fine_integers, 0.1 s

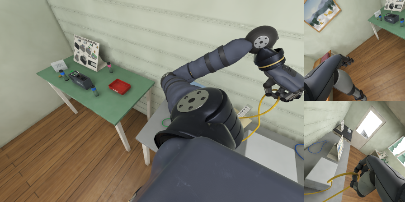R -128 -528 526, -23 1 -97, -95 18 23, 0, tips 17 41 107, 19 50 108, 7 45 63, -11 43 56, -22 42 51. L 430 218 575, 0 0 -100, -100 0 0, 96, tips 15 12 123, 21 -106 124, 4 -106 125, -13 -107 122, -28 -104 102. Base. Head -58 50. Camera 91 -66 847, 34 -55 -77, -85 -53 0
-12829,-52820,52555,18873,-22792,-2396,0,1715,4119,10680,1932,5049,10782,665,4501,6281,-1056,4319,5564,-2220,4150,5078,43014,21815,57544,-22213,22213,8,9600,1506,1201,12308,2109,-10569,12422,400,-10624,12529,-1253,-10686,12156,-2814,-10439,10221,0,0,0,-10110,8718

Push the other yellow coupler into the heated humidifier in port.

-12960,-51113,51553,18734,-22801,-2677,9,1885,5055,10111,2108,4229,10221,659,4503,6349,-987,4258,5609,-2101,4071,5136,42989,21834,57525,-22215,22215,1,9600,1506,1201,12308,2109,-10568,12423,400,-10622,12529,-1253,-10689,12155,-2814,-10439,10221,18,0,0,-10085,8712
